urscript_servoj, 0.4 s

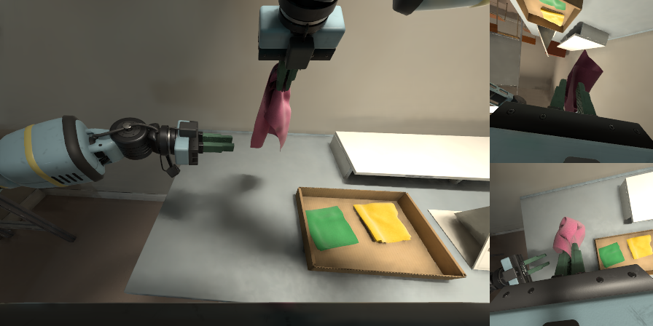R joints 151 23 -102 96 101 -82 72, 518 -77 441, 47 -1 -88, -1 -100 0, 3. L joints 105 50 -93 109 -25 21 -74, 502 42 299, 19 -96 -21, 98 19 0, 20. Torso joints 458. Base. Head 0 46. Camera 162 0 576, 70 0 -72, 0 -100 0
servoj([2.6295, 0.4001, -1.7799, 1.6761, 1.7591, -1.4392, 1.2533]) # right
rq_move(247) # right
servoj([1.8340, 0.8760, -1.6240, 1.9035, -0.4318, 0.3593, -1.2862]) # left
rq_move(208) # left
set_torso([0.458])
set_base([0.000, 0.000, 0.0000])
set_head([-0.0009, 0.7979])

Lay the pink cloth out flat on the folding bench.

servoj([2.6296, 0.4018, -1.7799, 1.6773, 1.7589, -1.4388, 1.2529]) # right
rq_move(243) # right
servoj([1.8634, 0.8659, -1.6602, 1.9215, -0.4483, 0.3042, -1.2560]) # left
rq_move(201) # left
